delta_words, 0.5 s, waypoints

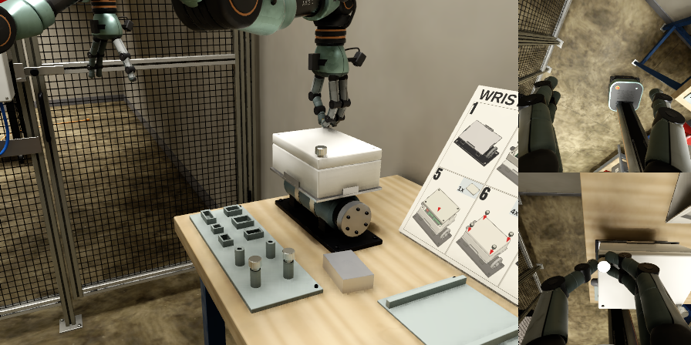R 138 205 880, 0 100 0, 46 0 -89, 9, tips 0 -17 145, 12 9 147, -12 10 146. L -381 141 1144, 0 100 0, 82 0 -57, 126, tips 0 75 145, 12 -74 147, -12 -74 147. Base. Camera 384, 0 34 94, 100 1 0

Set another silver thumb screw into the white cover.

R left 1 up 1 away 1 cw 48 close 9t500512495i500488495m500489495 L right 0 tipaway 0 B500500500
